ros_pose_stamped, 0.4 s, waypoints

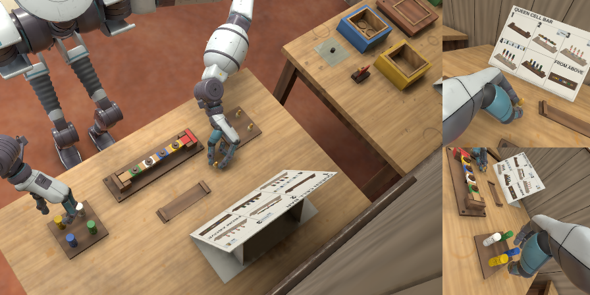R 660 -293 133, 26 -18 -95, 74 66 7, 47, tips 21 24 153, 29 91 155, 6 92 154. L 735 249 21, 44 -62 -65, -81 -58 1, 4, tips 22 -41 153, 24 -75 156, 8 -56 81. Base. Camera 1194 -291 1449, -31 36 -88, 57 81 14
right_pose: {position: {x: 0.6598, y: -0.2930, z: 0.1328}, orientation: {x: 0.409, y: 0.899, z: -0.031, w: 0.157}}
right_gripper: {position: 0.0470}
right_thumb: {thumb_x: 0.0208, thumb_y: 0.0240, thumb_z: 0.1535}
right_index: {index_x: 0.0293, index_y: 0.0914, index_z: 0.1546}
right_middle: {middle_x: 0.0056, middle_y: 0.0915, middle_z: 0.1543}
left_pose: {position: {x: 0.7348, y: 0.2490, z: 0.0211}, orientation: {x: 0.811, y: -0.412, z: 0.367, w: 0.194}}
left_gripper: {position: 0.0037}
left_thumb: {thumb_x: 0.0225, thumb_y: -0.0411, thumb_z: 0.1533}
left_index: {index_x: 0.0240, index_y: -0.0748, index_z: 0.1558}
left_middle: {middle_x: 0.0085, middle_y: -0.0557, middle_z: 0.0807}
base: {forward: 0.0000, left: 0.0000, turn_left: 0.000}

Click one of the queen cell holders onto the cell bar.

right_gripper: {position: 0.0472}
right_thumb: {thumb_x: 0.0209, thumb_y: 0.0241, thumb_z: 0.1535}
right_index: {index_x: 0.0292, index_y: 0.0922, index_z: 0.1543}
left_pose: {position: {x: 0.7349, y: 0.2491, z: 0.0155}, orientation: {x: 0.811, y: -0.412, z: 0.367, w: 0.194}}
left_gripper: {position: 0.0000}
left_thumb: {thumb_x: 0.0233, thumb_y: -0.0468, thumb_z: 0.1520}
left_index: {index_x: 0.0248, index_y: -0.0688, index_z: 0.1543}
left_middle: {middle_x: 0.0085, middle_y: -0.0557, middle_z: 0.0809}
